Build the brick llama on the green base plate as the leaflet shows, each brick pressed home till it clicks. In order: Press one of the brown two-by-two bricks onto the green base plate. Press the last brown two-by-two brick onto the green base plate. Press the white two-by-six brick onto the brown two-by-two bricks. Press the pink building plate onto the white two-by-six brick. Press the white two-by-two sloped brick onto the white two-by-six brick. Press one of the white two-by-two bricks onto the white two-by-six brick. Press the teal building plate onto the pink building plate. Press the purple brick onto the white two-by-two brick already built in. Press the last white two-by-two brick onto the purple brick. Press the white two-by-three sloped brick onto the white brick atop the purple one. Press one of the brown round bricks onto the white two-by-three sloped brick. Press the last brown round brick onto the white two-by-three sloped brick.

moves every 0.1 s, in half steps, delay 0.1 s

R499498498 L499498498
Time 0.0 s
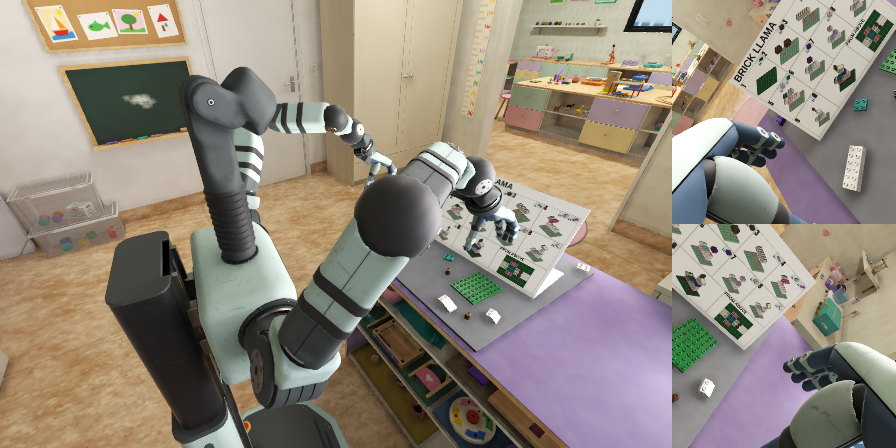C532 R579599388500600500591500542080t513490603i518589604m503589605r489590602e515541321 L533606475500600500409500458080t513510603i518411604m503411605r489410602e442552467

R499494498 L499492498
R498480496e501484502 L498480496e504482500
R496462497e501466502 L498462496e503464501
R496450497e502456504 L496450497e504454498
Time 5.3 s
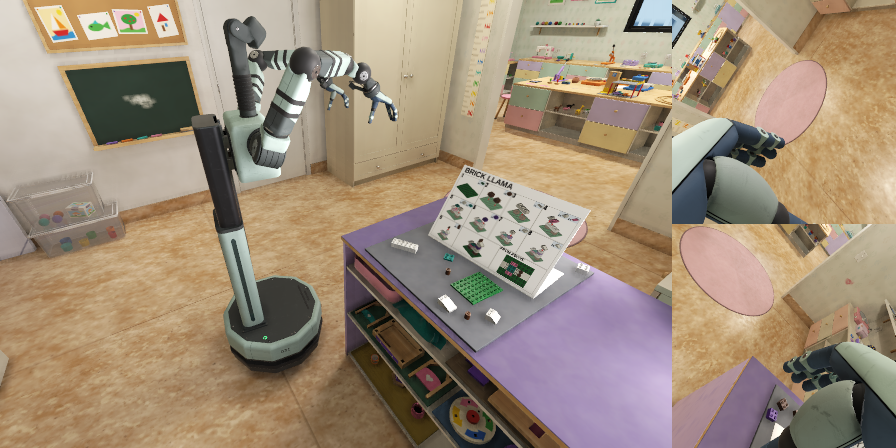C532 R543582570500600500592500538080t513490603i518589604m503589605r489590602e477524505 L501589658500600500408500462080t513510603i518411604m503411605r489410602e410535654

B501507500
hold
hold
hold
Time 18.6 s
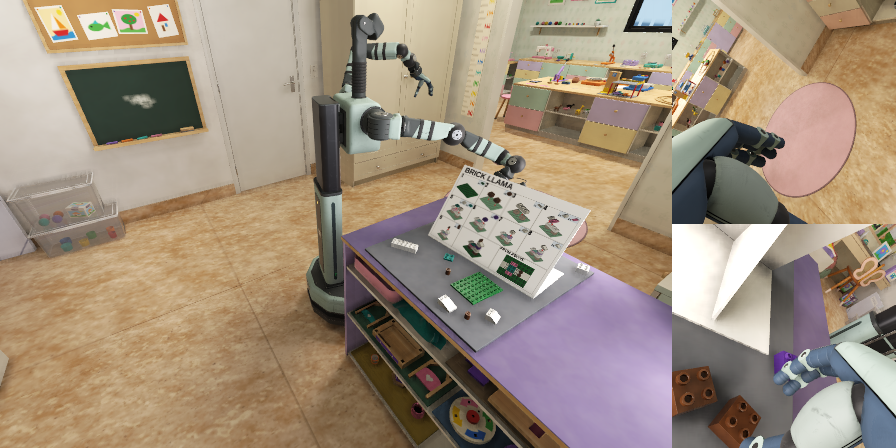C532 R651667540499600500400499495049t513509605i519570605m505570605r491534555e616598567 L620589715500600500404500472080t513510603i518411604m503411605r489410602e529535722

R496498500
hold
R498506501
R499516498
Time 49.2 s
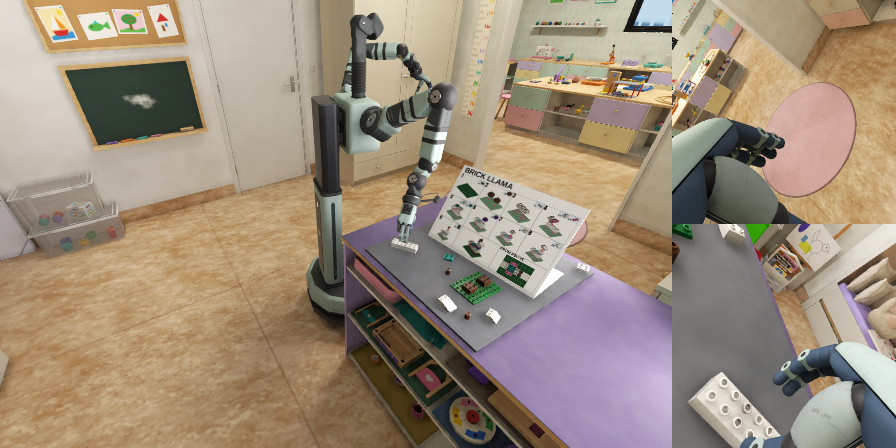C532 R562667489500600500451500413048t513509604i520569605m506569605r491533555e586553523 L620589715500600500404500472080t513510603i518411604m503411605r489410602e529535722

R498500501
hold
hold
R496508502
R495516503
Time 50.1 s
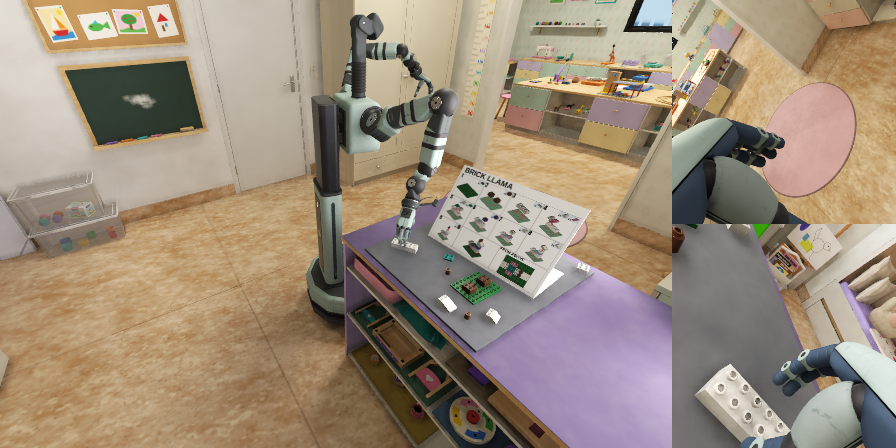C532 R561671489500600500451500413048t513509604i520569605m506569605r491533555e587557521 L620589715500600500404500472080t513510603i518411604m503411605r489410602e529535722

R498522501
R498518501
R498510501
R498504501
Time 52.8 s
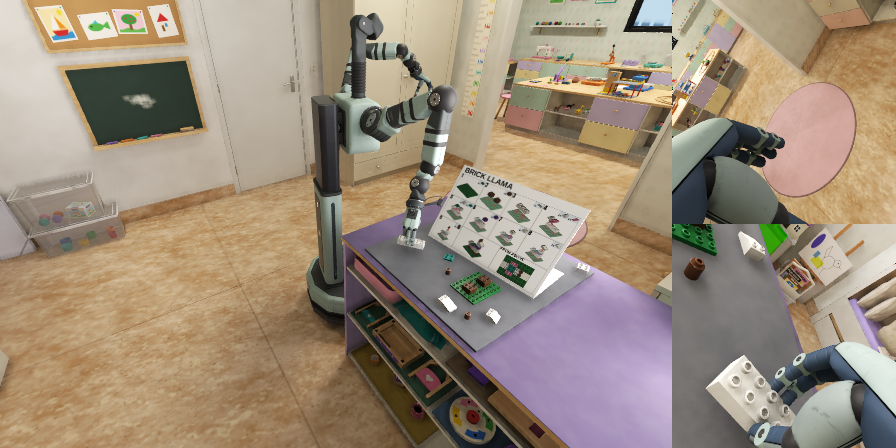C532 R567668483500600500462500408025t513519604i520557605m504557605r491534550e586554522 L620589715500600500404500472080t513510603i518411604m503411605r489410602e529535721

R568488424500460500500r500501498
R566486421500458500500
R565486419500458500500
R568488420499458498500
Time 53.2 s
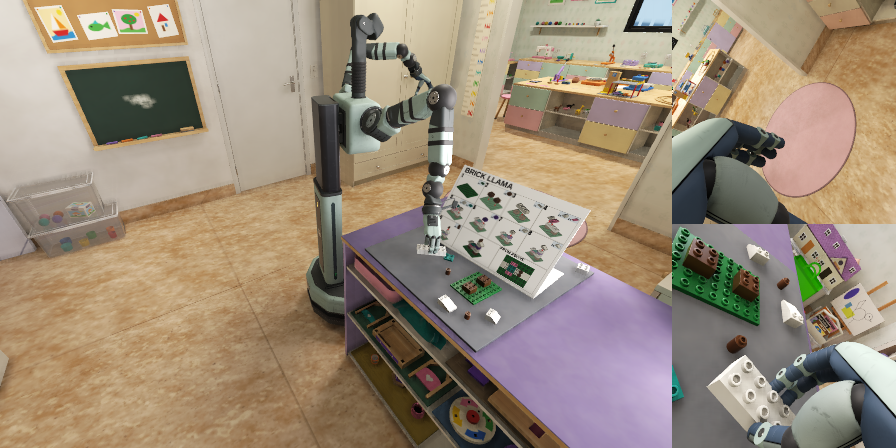C532 R584665464499600500494500400025t514519604i520558605m504557605r491535547e584555520 L620589715500600500404500472080t513510603i518411604m503411605r489410602e529535721

R566488421499458498500
R561486421499460498500
R559484424500462500500t502533486m501484493r500501500
R553484432500466500500
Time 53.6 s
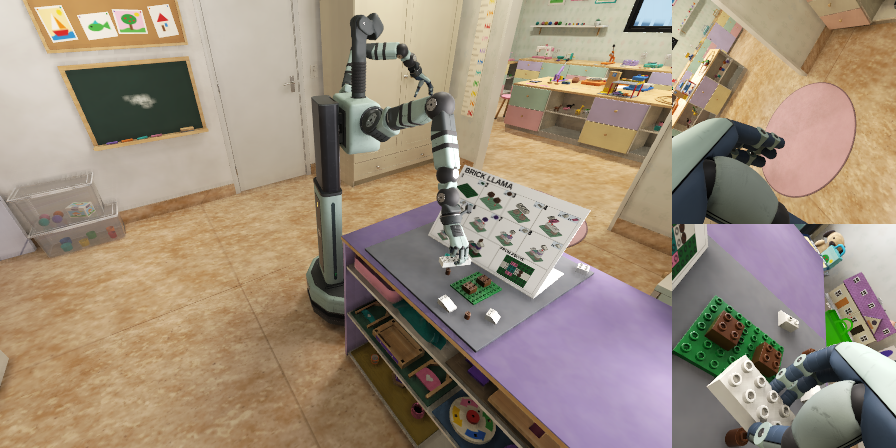C532 R596663449499600500521500402025t514519604i520558605m504557605r491535547e583560516 L620589715500600500404500472080t513510603i518411604m503411605r489410602e529535721

R547490441499472498500
R538502455499478498500
R526514472499484498500
R513520485499492498500
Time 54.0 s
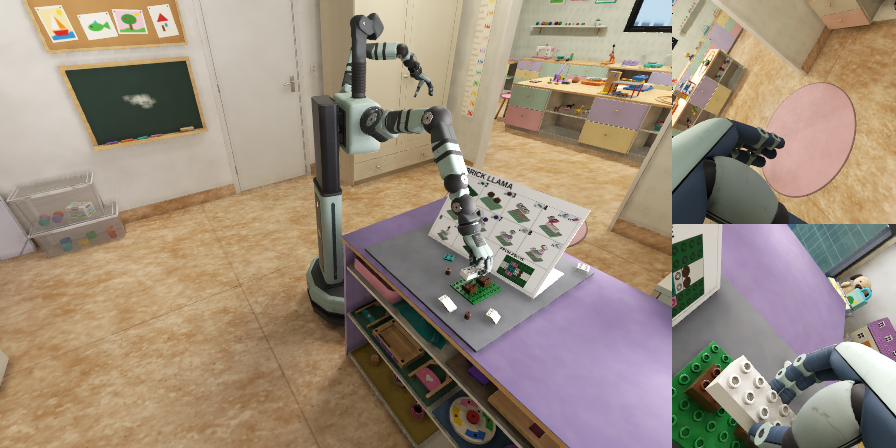C532 R607662436499600500542501409025t513519604i520557605m506557605r491536547e580569510 L620589715500600500404500472080t513510603i518411604m503411605r489410602e529535722

R503516496
R498506501
hold
hold
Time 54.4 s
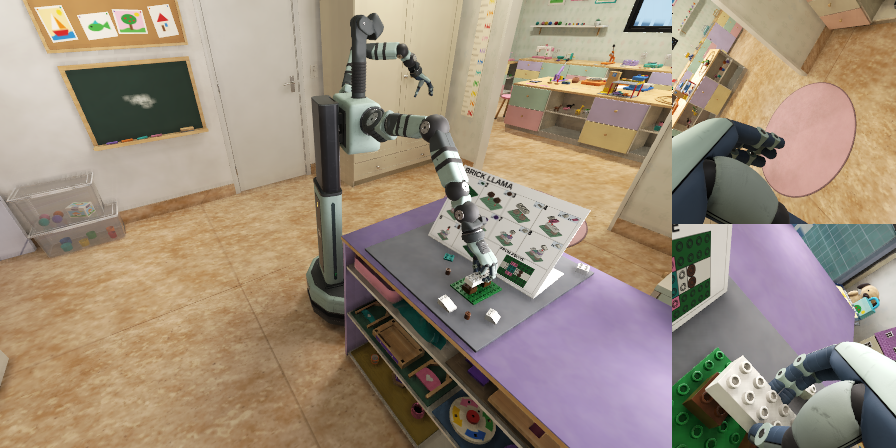C532 R609666434499600500545501411025t513519604i520557605m506557605r491536547e578574508 L620589715500600500404500472080t513510603i518411604m503411605r489410602e529535722

hold
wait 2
R497498504
hold
hold
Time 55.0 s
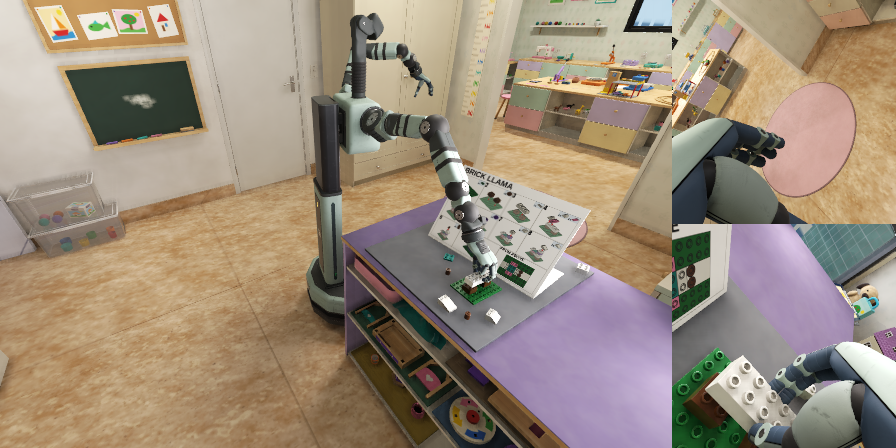C532 R609666434500600500545500411025t513519604i520557605m506557605r491536547e578574508 L620589715500600500404500472080t513510603i518411604m503411605r489410602e529535722

hold
R495502504500496500500
R495506507498494501500
R496508506
R499504503
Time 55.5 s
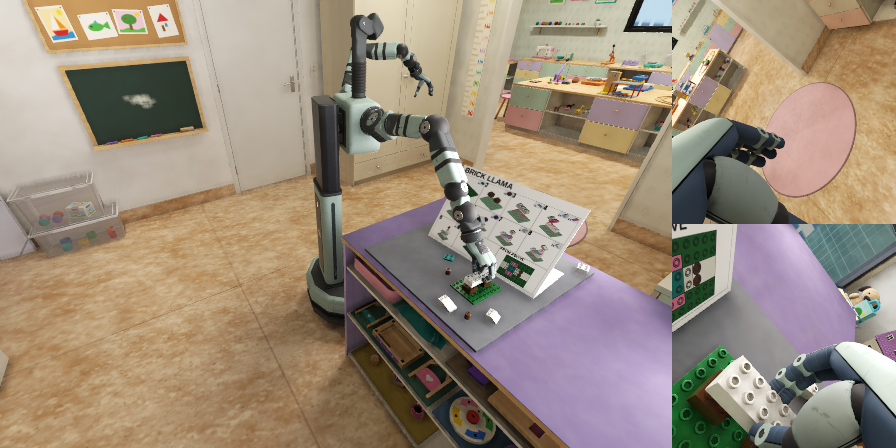C532 R609667435499600499547500412025t513519604i520557605m506557605r491536547e579574508 L620589715500600500404500472080t513510603i518411604m503411605r489410602e529535722

R498502501
hold
hold
R496498502
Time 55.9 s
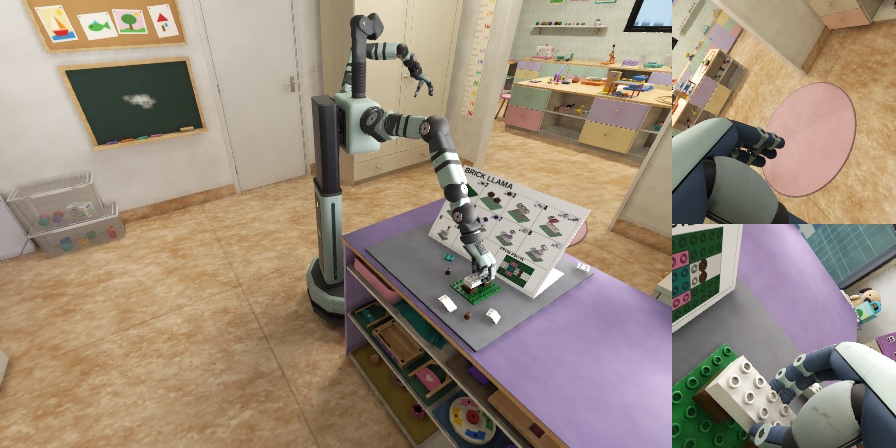C532 R609668435499600499547500412025t513519604i520557605m506557605r491536547e578575508 L620589715500600500404500472080t513510603i518411604m503411605r489410602e529535722

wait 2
R498500501
R497502499500502500500
R497502499
R498502501
R498504501
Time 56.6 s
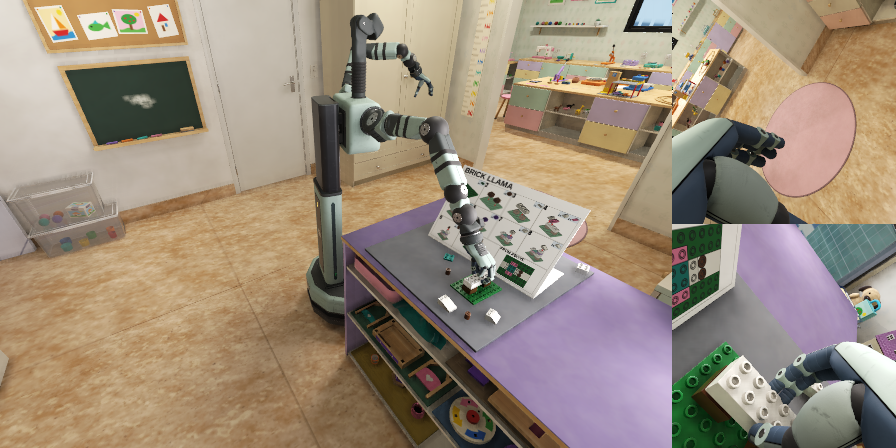C532 R609669434499600500546500411025t513519604i520557605m506557605r491536547e578576507 L620589715500600500404500472080t513510603i518411604m503411605r489410602e529535722

R496508502
R497512504
R499516503t504534486
R498520501502500499500
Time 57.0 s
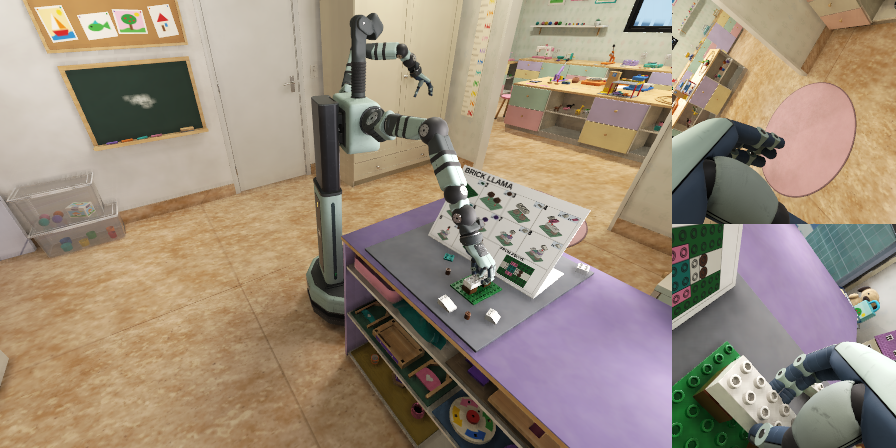C532 R609669435499600499547499411025t513519604i520557605m506557605r491536547e578576507 L620589715500600500404500472080t513510603i518411604m503411605r489410602e529535722

R496524502
R496528502
R496532502
R496534502
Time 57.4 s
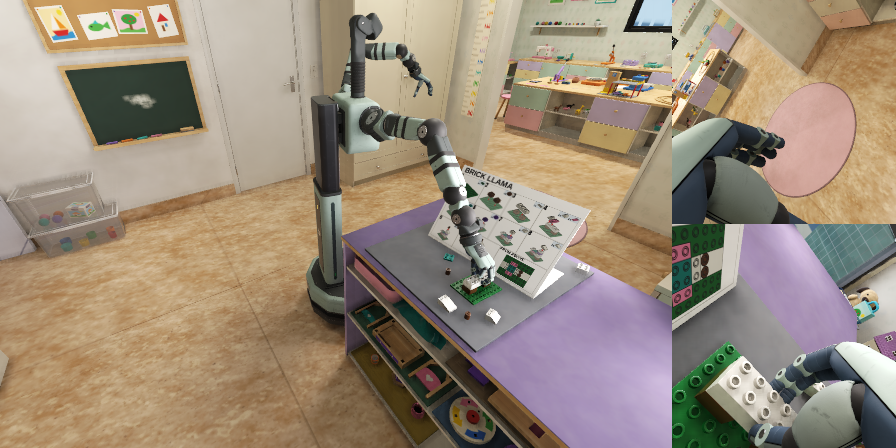C532 R609670434500600498547498411025t512519604i520557605m506557605r491536547e578578507 L619590715500600500404500472080t513510603i518411604m503411605r489410602e529535721

R496536502
R496538502
hold
R496530500
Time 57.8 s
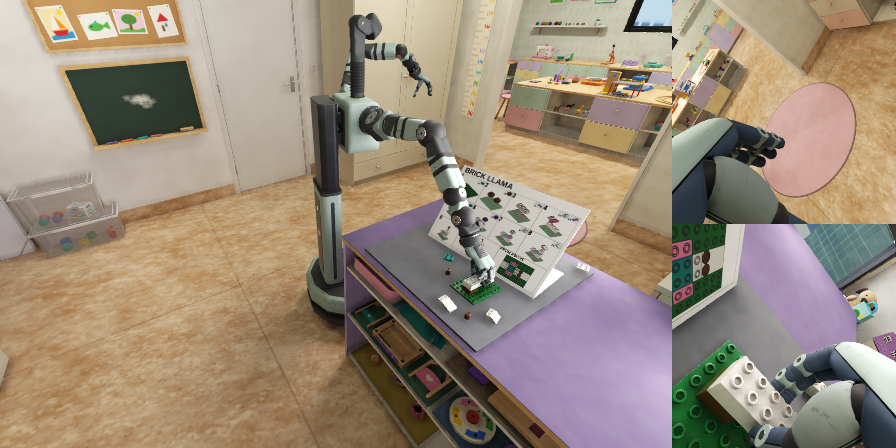C532 R609671434500600497547498412025t512518604i520556605m506556604r491536547e577579506 L619590716500600499404500472080t513510603i518411604m503411605r489410602e529535721

R494522501
R495516503
R496508502
R496502502
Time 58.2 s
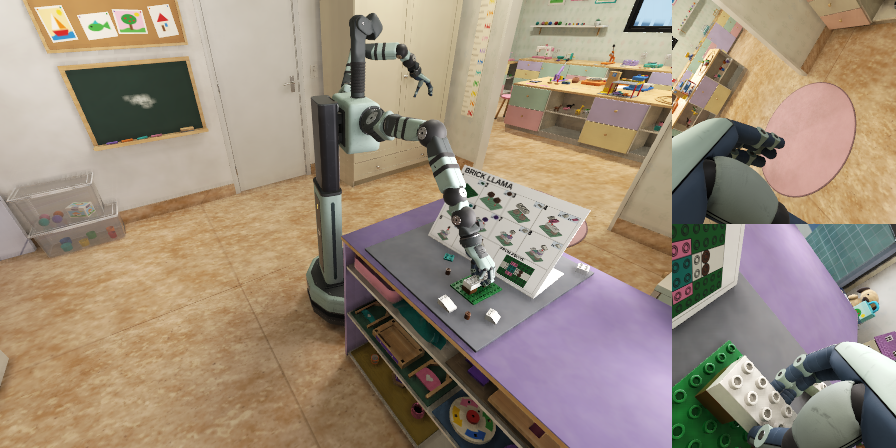C532 R609671434500600498547499412025t512518604i520556605m506556604r491536547e578578506 L620590715500600500404500472080t513510603i518411604m503411605r489410602e529535721

R497496504
R497496504
R496496502
hold
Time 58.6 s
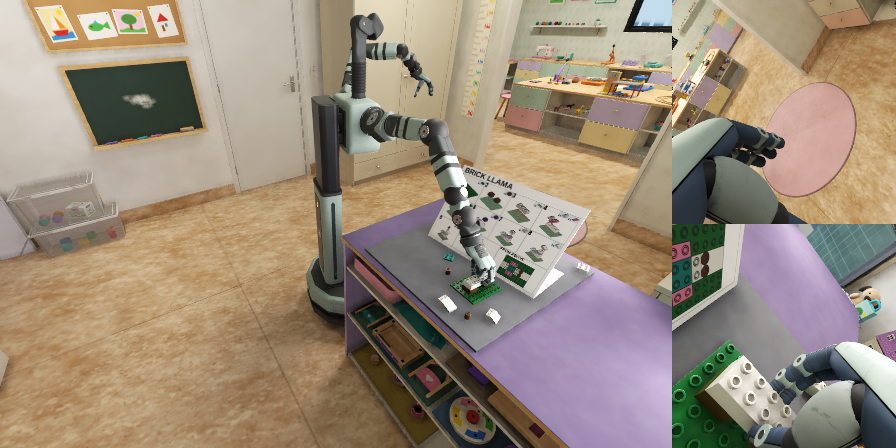C532 R609670434500600499547500411025t513518604i520556605m506556604r491536547e578577507 L620589714500600500404500472080t513510603i518411604m503411605r489410602e529535721

hold
hold
R497496504t502527492i498487496m499488496
Rt501509498i499495499m500496499
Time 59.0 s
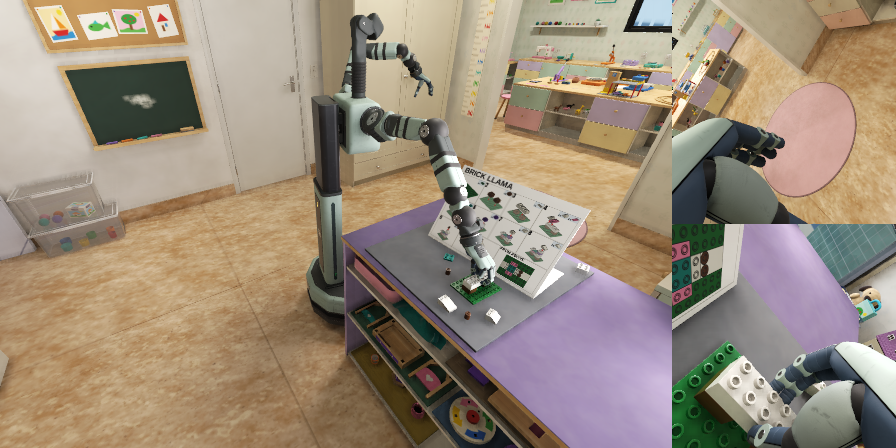C532 R609670435499600499547500411025t513518604i520556605m506556604r491536547e578576507 L620589715500600500404500472080t513510603i518411604m503411605r489410602e529535721

R499494503t500499500i500501500m500501500
R499492503
R498490501i500501500
R496486502t500500499i500501500m500501500
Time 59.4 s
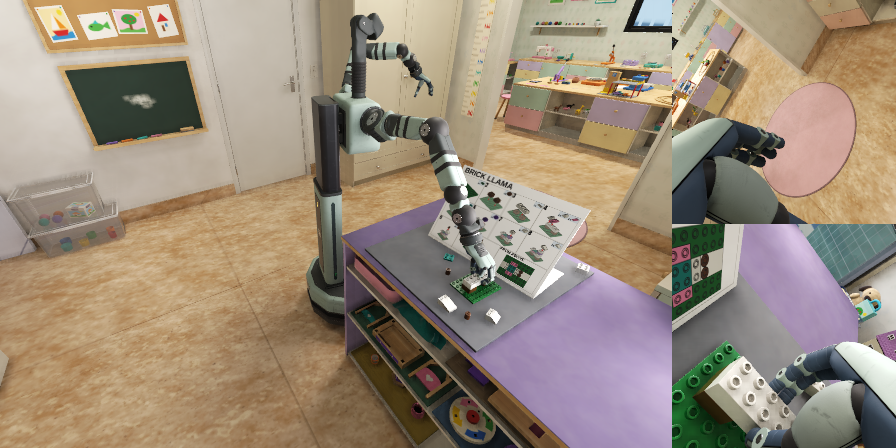C532 R609669435500600500547500411030t513516604i520558605m506558605r491536547e578576507 L620589715500600500404500472080t513510603i518411604m503411605r489410602e529535722

R496478502t500498500i500503500m500503500
R497470504t500495500i500506500m500507500r500499502
R500458509t500493500i500509500m500510500r500499504e503466510
R505444520500498500500i500508500m499508500r500499504
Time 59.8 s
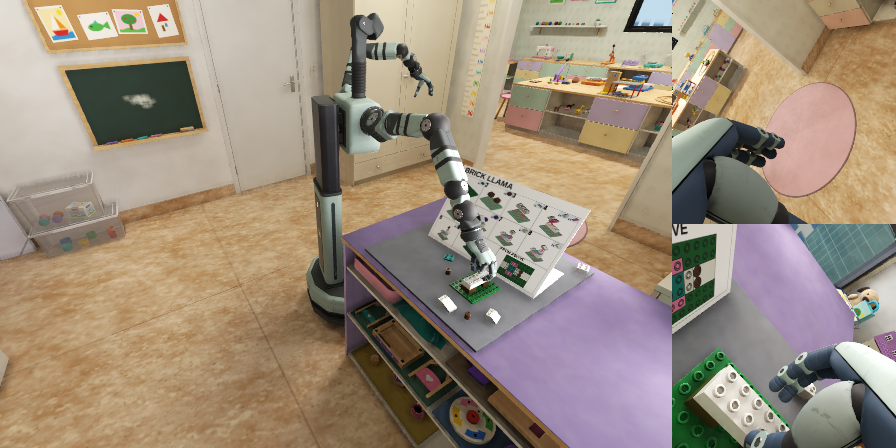C532 R609664435500600499547500412037t513513604i520562605m506563605r491536548e579573508 L620589715500600500404500472080t513510603i518411604m503411605r489410602e529535722

R512434534500496500500t500498500m499504500r500499505
R518426549500496500500r500499504
R523420560500494500500r500499503
R523418565500494500500
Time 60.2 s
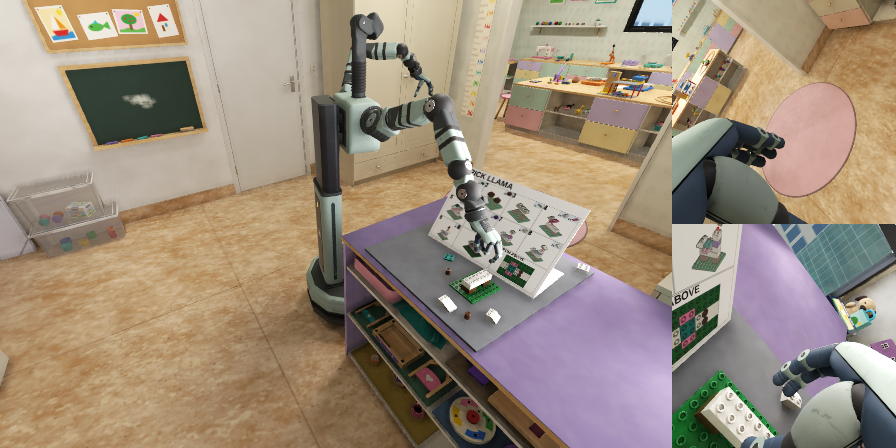C532 R612650443500600499549499413047t513509604i520569605m505569605r492534554e582560515 L620589715500600500404500472080t513510603i518411604m503411605r489410602e529535722

R525422565500494500500r500500501
R529426568503494501500
R529428573503494501500
R529426577500494500500
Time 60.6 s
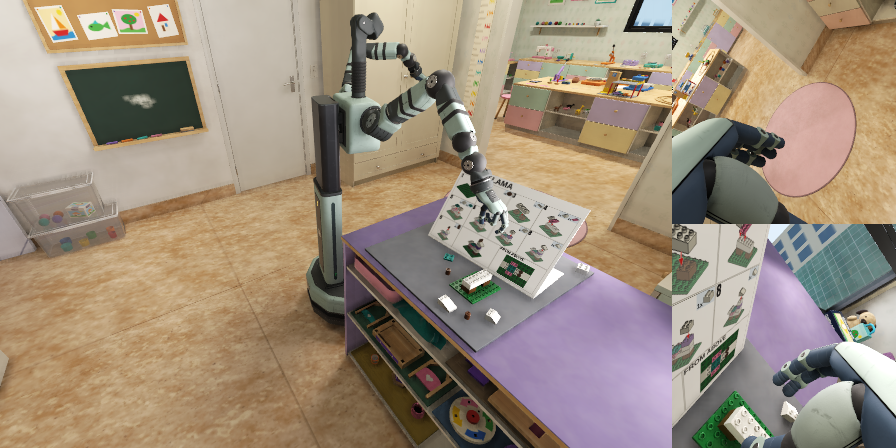C532 R619633458500600500553500415047t513509604i520569605m505569605r492534555e584545529 L620589715500600500404500472080t513510603i518411604m503411605r489410602e529535722

R531428581500494500500
R533430582500494500500
R536436583
R540442581502496499500
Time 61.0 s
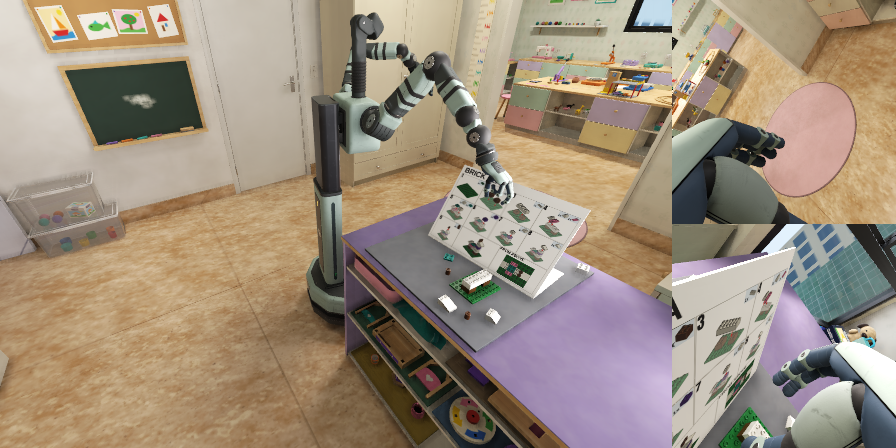C532 R626618475500600499556499417047t513509604i520569605m505569605r492534555e584533545 L620589715500600500404500472080t513510603i518411604m503411605r489410602e529535722

R545446583503494501500
R546450584
R545458587500496500500
R547462591500494500500
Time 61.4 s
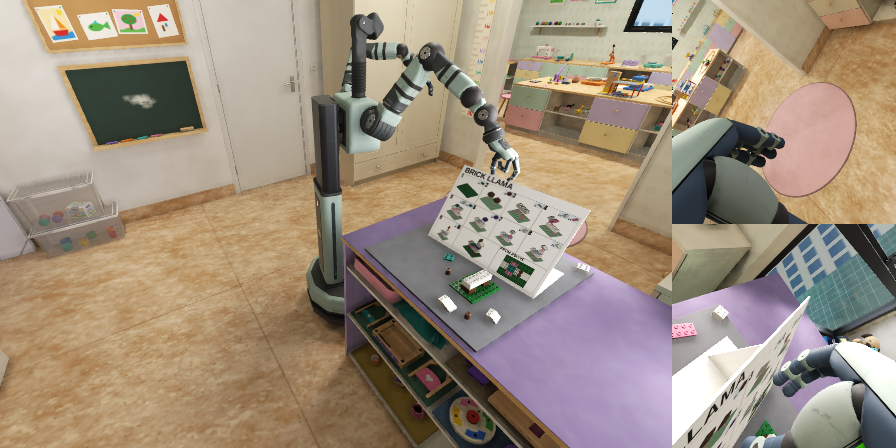C532 R638606495499600500559500419047t513509604i520569605m505569605r492534555e582527565 L620589715500600500404500472080t513510603i518411604m503411605r489410602e529535722

R545466592
R543472592500496500500
R542478595500494500500
R540484596502494499500
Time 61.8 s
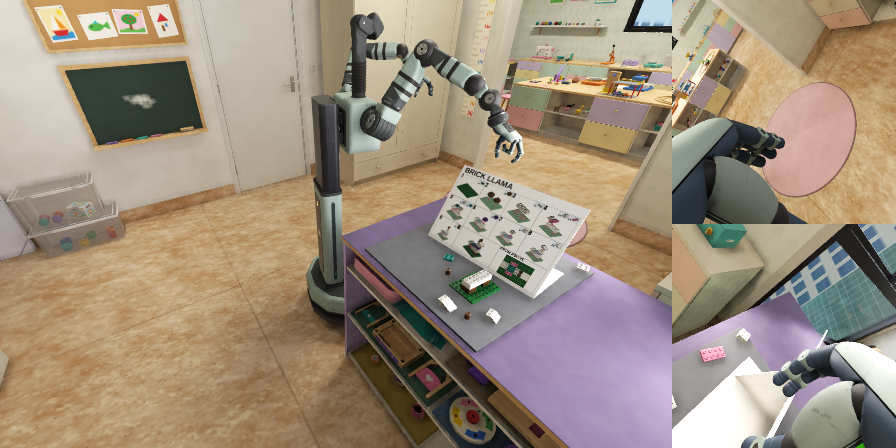C532 R647601513499600499562500421047t513509604i520569605m505569605r492534555e581526576 L620589715500600500404500472080t513510603i518411604m503411605r489410602e529535722

R539490597502494499500
R537496598500494500500
R534504601500494500500
R529508604502494499500
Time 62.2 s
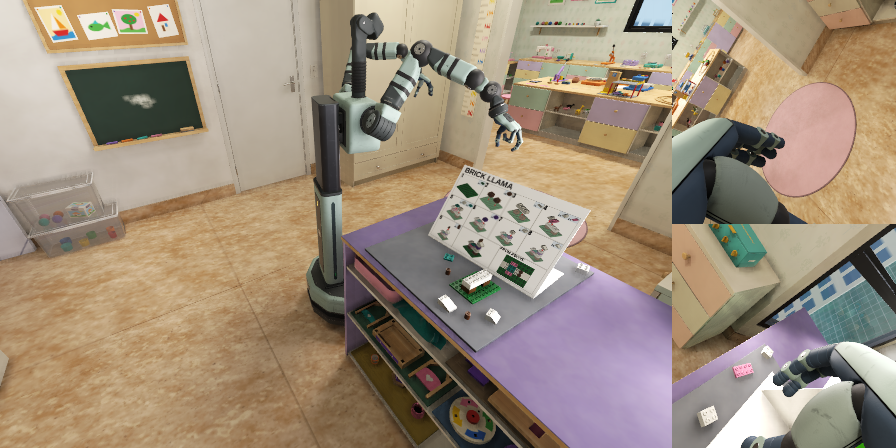C532 R655599535499600499565500424047t513509604i520569605m505569605r492534555e580527588 L620589715500600500404500472080t513510603i518411604m503411605r489410602e529535722

R522508603502494499500
R513506603500494500500
R502504604500494500500e477502531
R495502603500494500500e472492511
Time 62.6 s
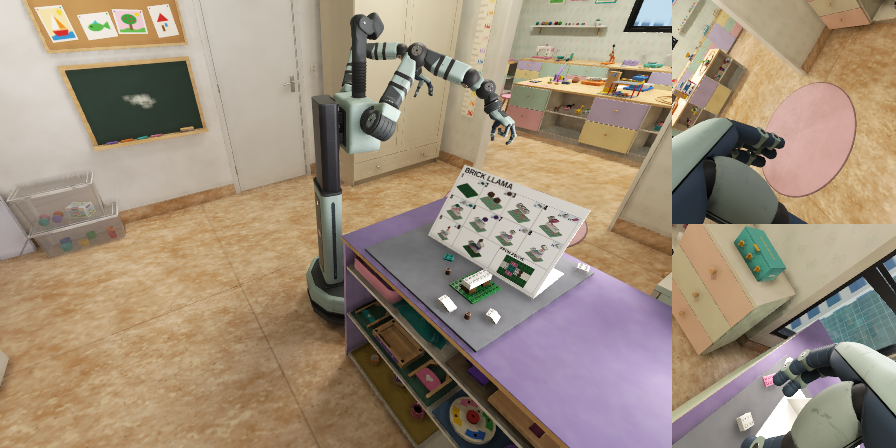C532 R660601558499600499568500427047t513509604i520569605m505569605r492534555e578530598 L620589715500600500404500472080t513510603i518411604m503411605r489410602e529535722

R492498588502494499500e477490503
R490496576e482492500
R490496561500496500500e487492497
R490496543e492494497
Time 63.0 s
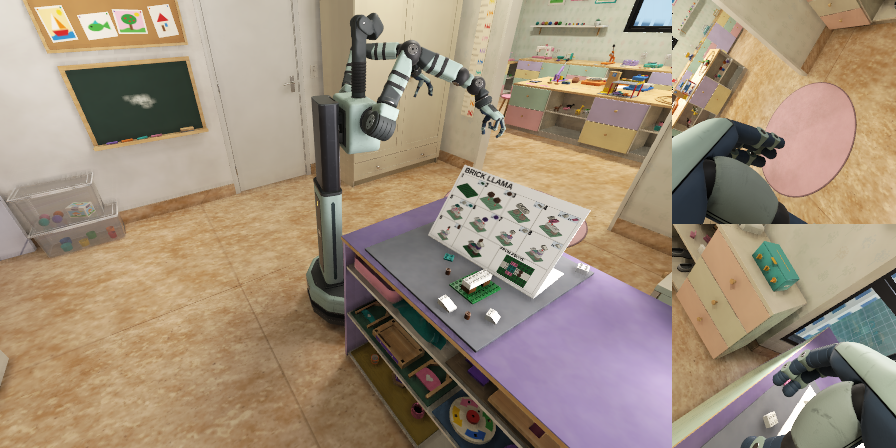C532 R658601577500600500571500429047t513509604i520569605m505569605r492534555e572528600 L620589715500600500404500472080t513510603i518411604m503411605r489410602e529535722

R493496521
R495498504
hold
hold
hold
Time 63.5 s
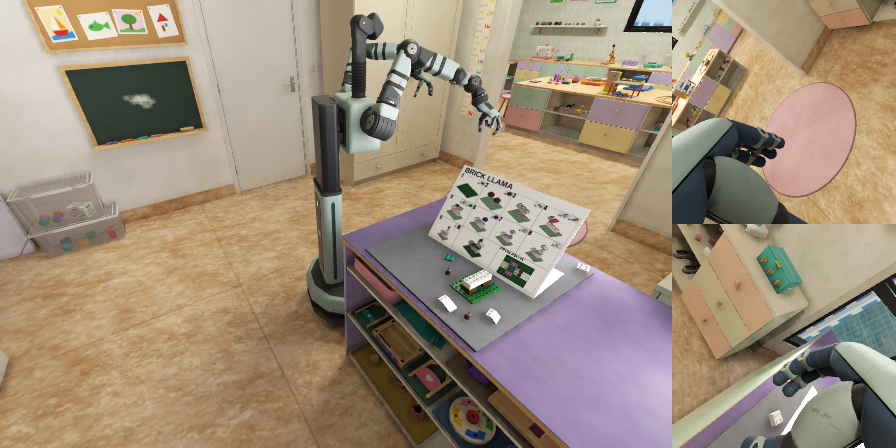C532 R657600581500600499572500430047t513509604i520569605m505569605r492534555e570527600 L620590715500600500404500472080t513510603i518411604m503411605r489410602e529535722

hold
R498502496
R500502496
hold
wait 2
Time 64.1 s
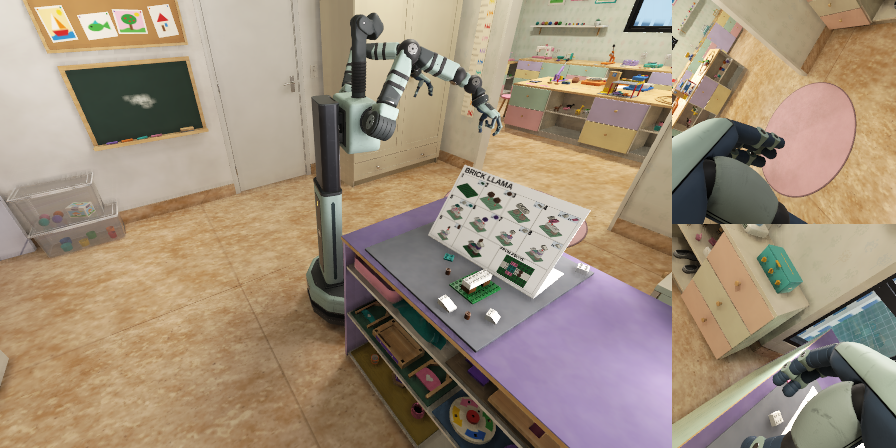C532 R658601581500600499572500430047t513509604i520569605m505569605r492534555e571527600 L620590715500600500404500472080t513510603i518411604m503411605r489410602e529535722

hold
Re506496481
Re509492469
hold
R498498496
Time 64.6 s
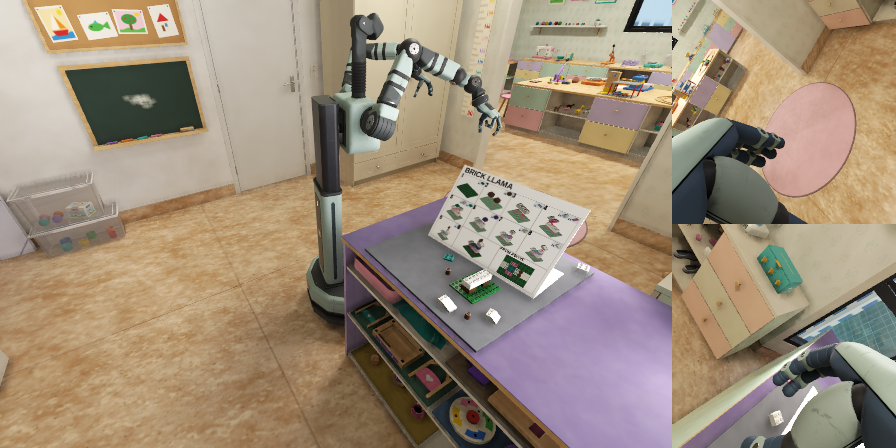C532 R658601581500600500572500430047t513509604i520569605m505569605r492534555e571526596 L620590715500600500404500472080t513510603i518411604m503411605r489410602e529535722

hold
hold
hold
hold
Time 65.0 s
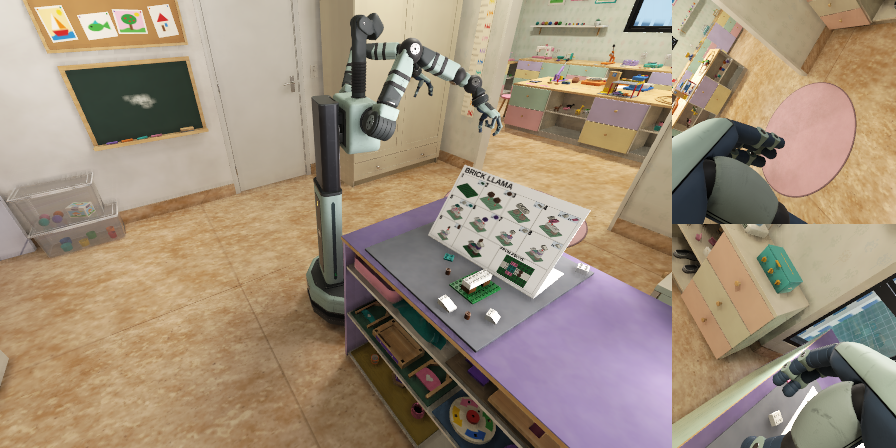C532 R658601581500600499572500430047t513509604i520569605m505569605r492534555e571525596 L620590715500600500404500472080t513510603i518411604m503411605r489410602e529535722

B501501498
B503503492
B507507483
B511511474
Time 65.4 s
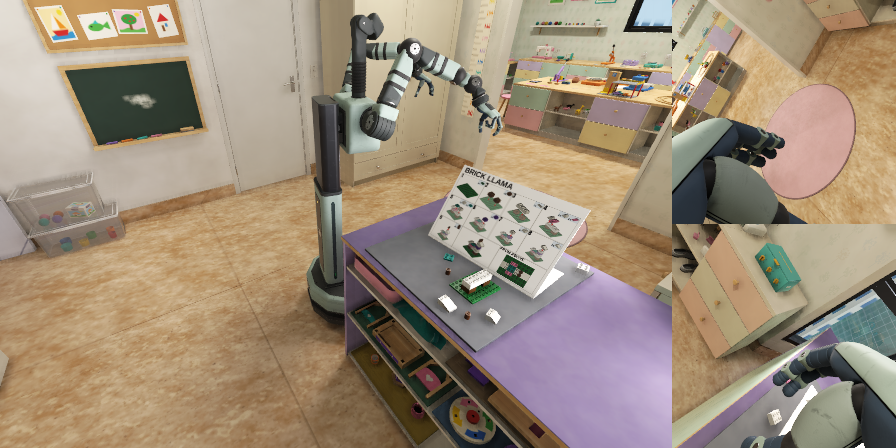C532 R657601579500600500570500429047t513509604i520569605m505569605r492534555e571525596 L622589714500600500403500474080t513510603i518411604m503411605r489410602e530535722

B516514465
B519517456
B523520448
B526523440
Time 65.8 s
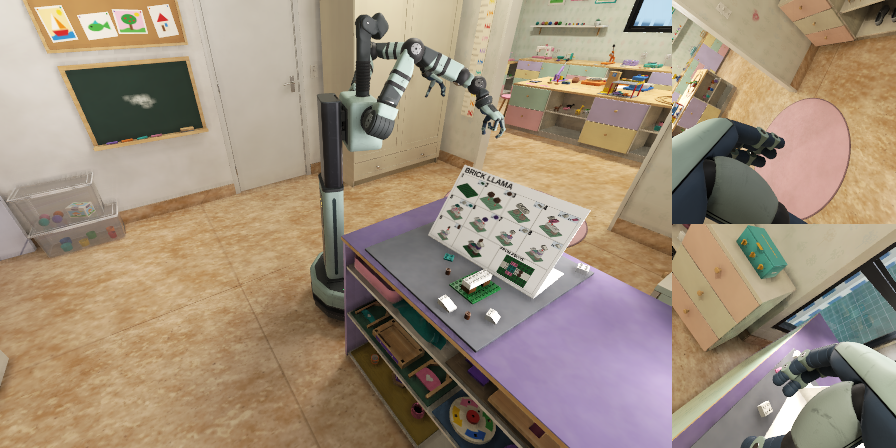C532 R658601571500600500562500421047t513509604i520569605m505569605r492534555e574526597 L638590709500600500401500485080t513510603i518411604m503411605r489410602e545535727

B529525434
B531527429
B533528424
B535529421
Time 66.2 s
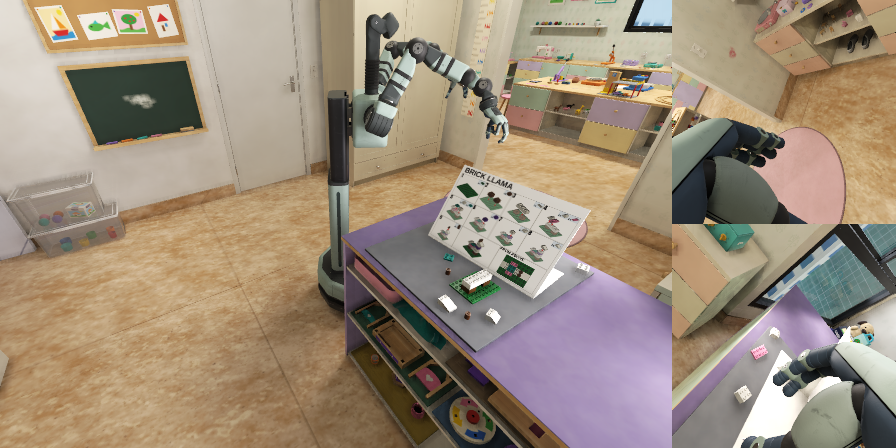C532 R655601556500600500545500410047t513509604i520569605m505569605r492534555e578526599 L663589696500600500400500506080t513510603i518411604m503411605r489410602e575535731

B536530421
B536531419
R496500497 B535530419
B535529420
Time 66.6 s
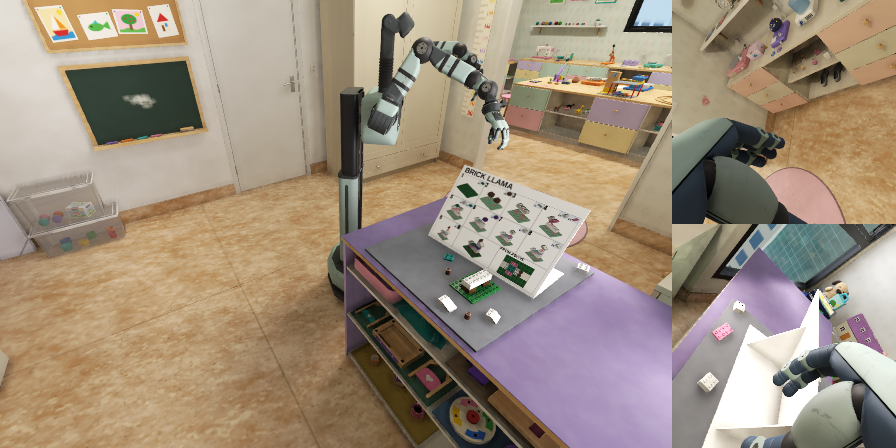C532 R648601540499600500522500402047t513509604i520569605m505569605r492534555e584526599 L690590673500600500404500530080t513510603i518411604m503411605r489410602e613535729

B534529423
B533528426
B531526431
B528524436
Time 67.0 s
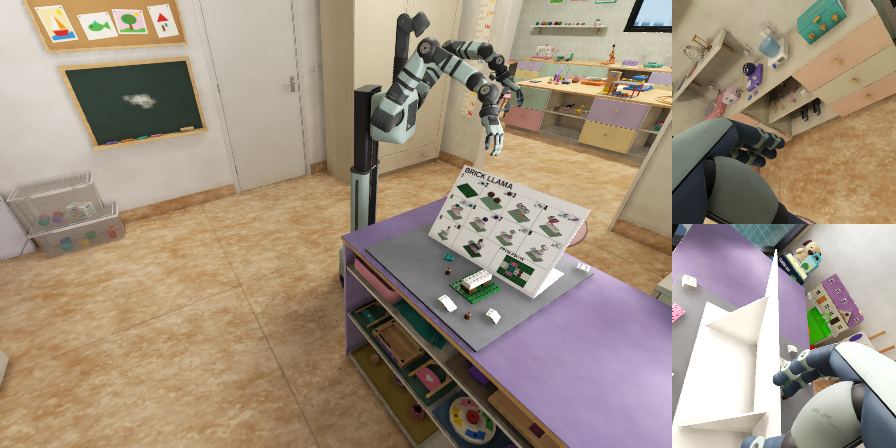C532 R638601526499600500499500400047t513509604i520569605m505569605r492534555e589525599 L709590646500600500414500551080t513510603i518411604m503411605r489410602e647535718

B525522442
B521519450
B518516459
B514513468
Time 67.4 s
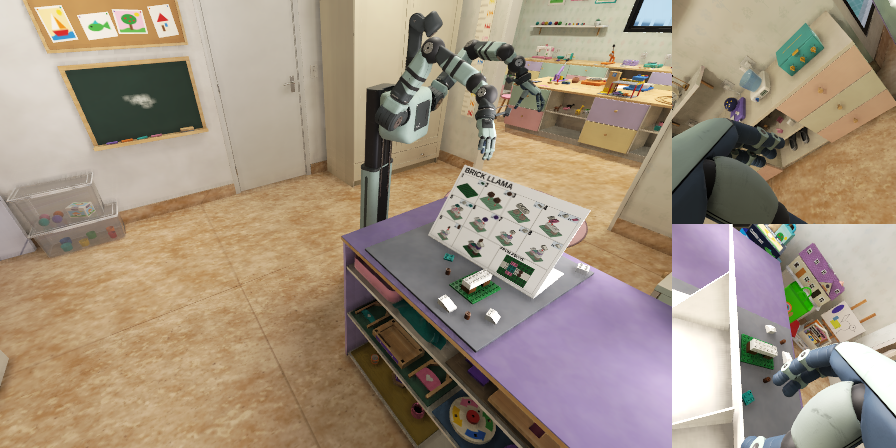C532 R629601517499600500482500402047t513509604i520569605m505569605r492534555e592525597 L719590624500600500423500564080t513510603i518411604m503411605r489410602e671535704

B510510476
B506506485
hold
hold
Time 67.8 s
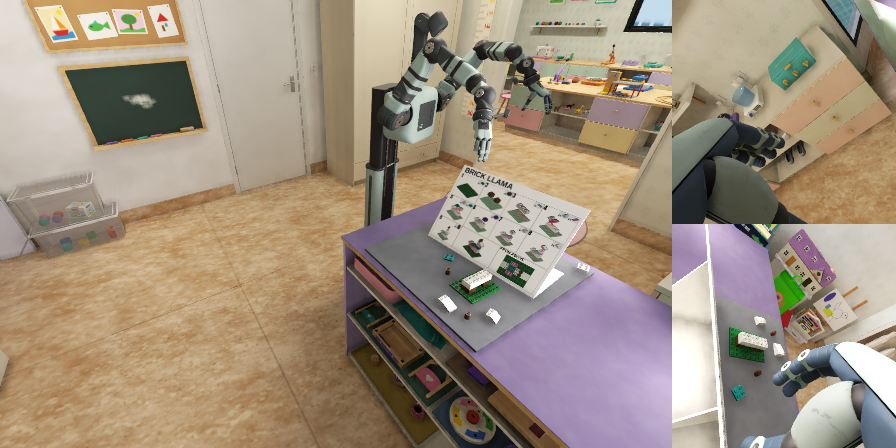C532 R625601515499600500476500403047t513509604i520569605m505569605r492534555e594525597 L722590615500600500428500569080t513510603i518411604m503411605r489410602e681535697

B500500500
B500502498
B501505493
B502510486
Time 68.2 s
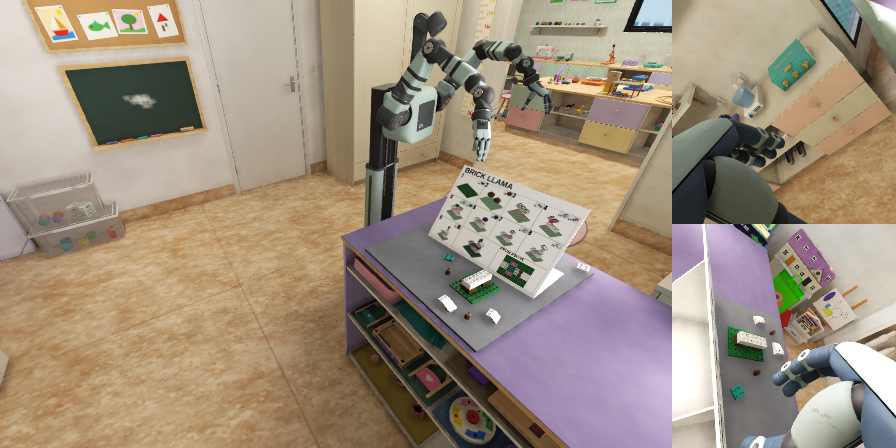C532 R624601515500600500476500403047t513509604i520569605m505569605r492534555e594525597 L721589615500600500428500569080t513510603i518411604m503411605r489410602e681535697

B504516479
B505522473
B505526467
B506531460
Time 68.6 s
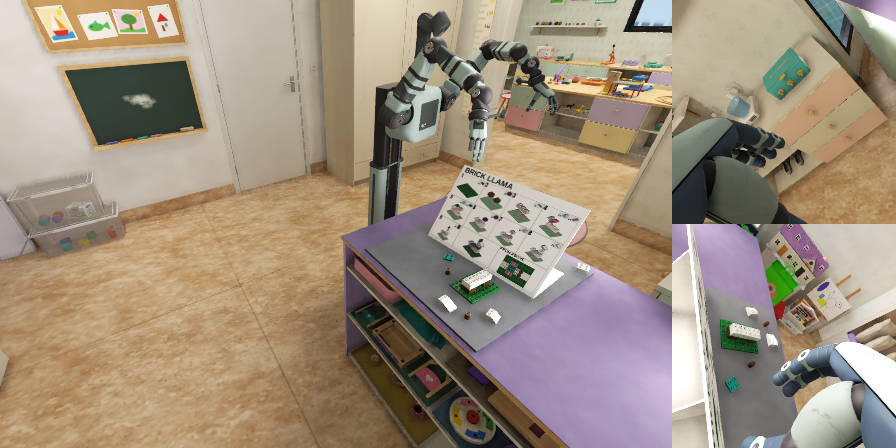C532 R621601516499600500469500405047t513509604i520569605m505569605r492534555e596526600 L725589609500600500433500574080t513510603i518411604m503411605r489410602e689535694

B508536454
B509540449
B511544443
B512547437
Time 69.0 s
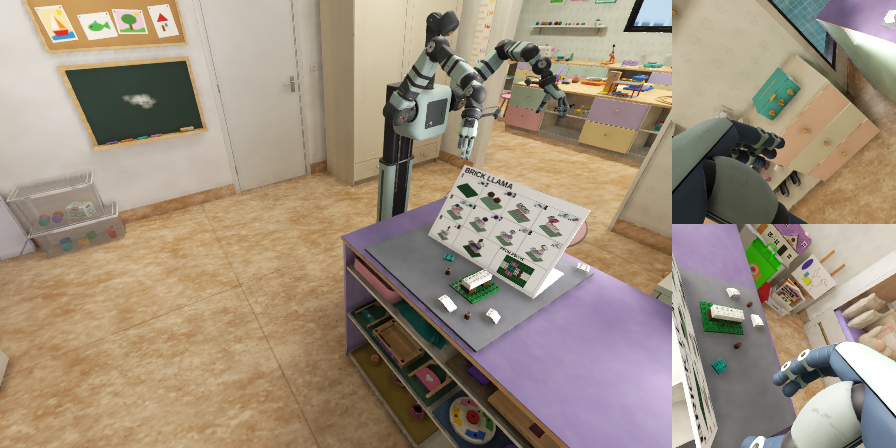C532 R614601521500600500456500410047t513509604i520569605m505569605r492534555e601525607 L730589599500600500444500583080t513510603i518411604m503411605r489410602e706535688

B513550433
B513555429
B514557426
B515559423
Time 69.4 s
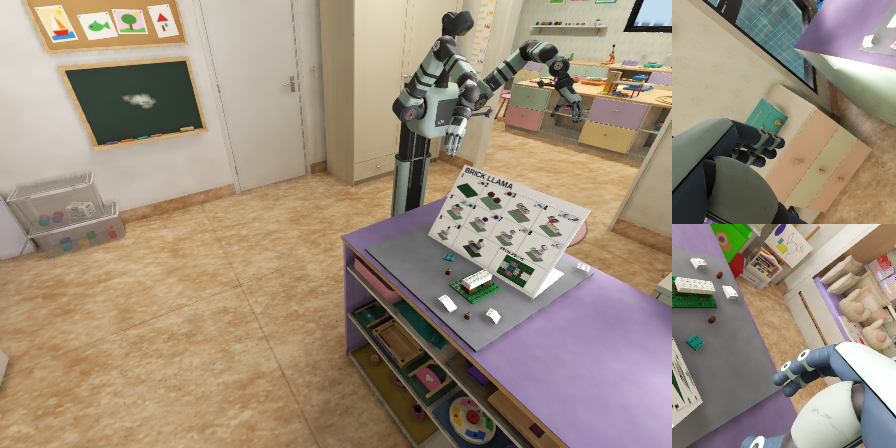C532 R605601529500600500438500421047t513509604i520569605m505569605r492534555e610526615 L735590581500600500462500593080t513510603i518411604m503411605r489410602e729535674

B516561419
B517563418
B517564417
B517565415
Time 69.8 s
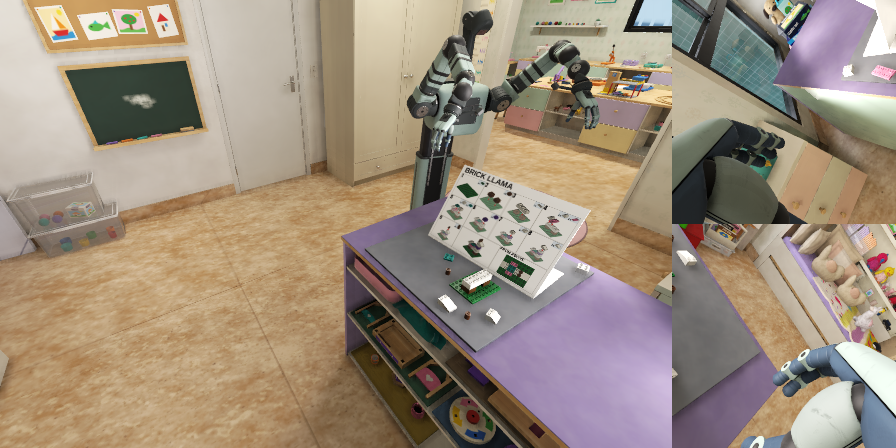C532 R597601541500600500421500439047t513509604i520569605m505569605r492534555e622526623 L735589560500600500486500599080t513510603i518411604m503411605r489410602e751535652

B517564415
B517564416
B517564416
B517563418
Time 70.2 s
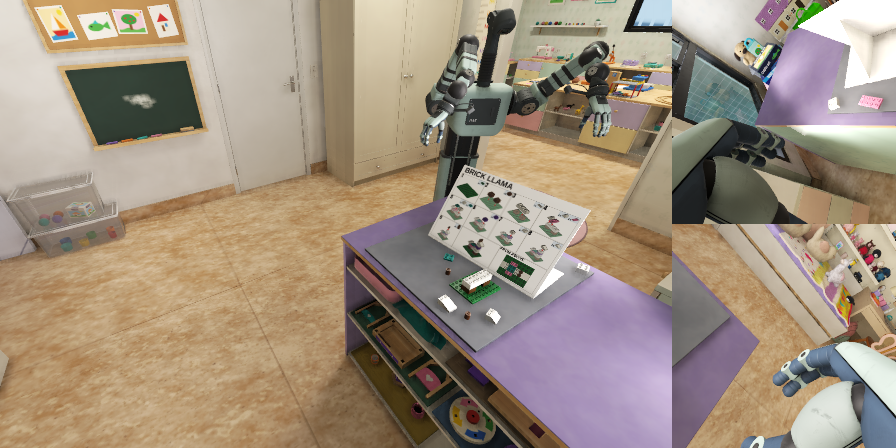C532 R592601555500600500408500461047t513509604i520569605m505569605r492534555e637526628 L731589538500600500512500599080t513510603i518411604m503411605r489410602e770535623

B516562418
B515560421
B515558424
B514555428
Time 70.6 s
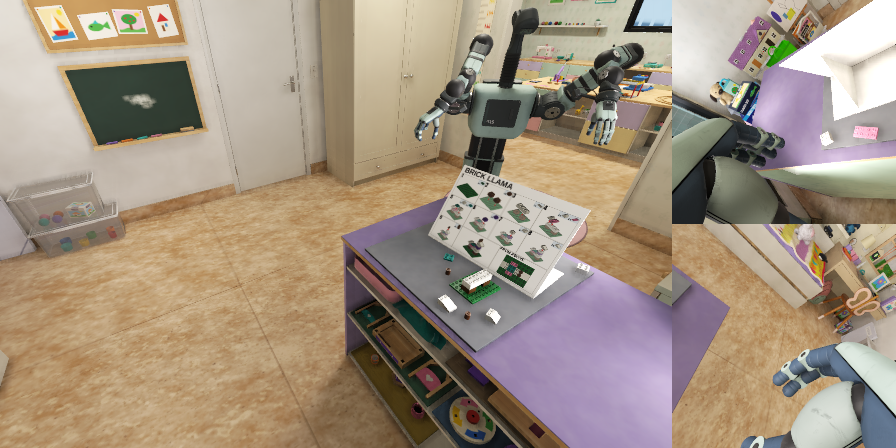C532 R591601569500600501401500484047t513509604i520569605m505569605r492534555e652526629 L721590519500600500535500594080t513510603i518411604m503411605r489410602e779535592

B513552431
B512549436
B511545441
B510541447
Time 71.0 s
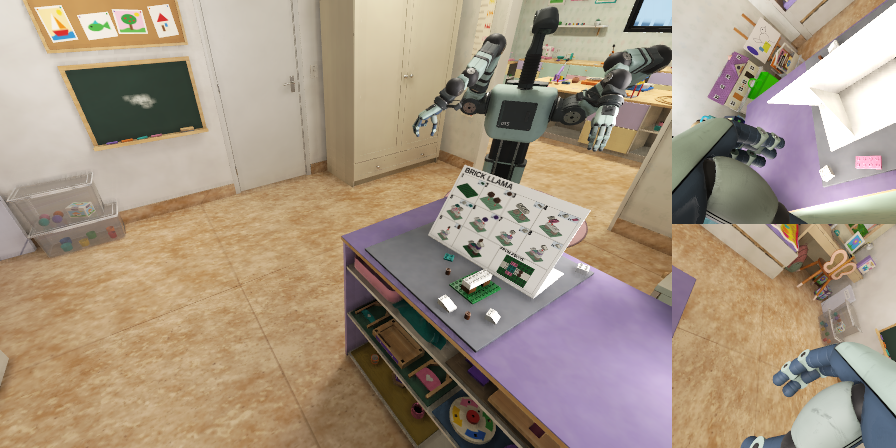C532 R592601582500600501400500506047t513509604i520569605m505569605r492534555e667525627 L709590504500600500555500583080t513510603i518411604m503411605r489410602e781535559

B508537452
B507532458
B506528464
B505523471
